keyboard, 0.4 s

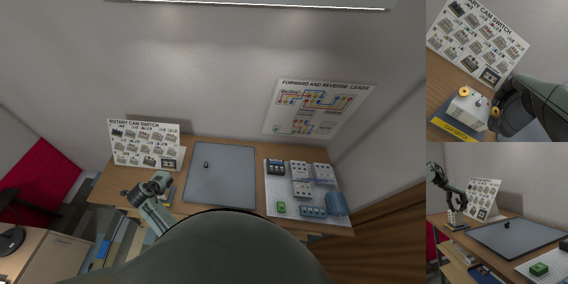R -253 840 355, 0 100 0, 20 0 98, 30, tips 19 32 149, 30 81 150, 9 81 150, -13 49 80. Base. Camera 952, 0 79 61, 100 0 0

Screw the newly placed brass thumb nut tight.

> r1 w1 q15
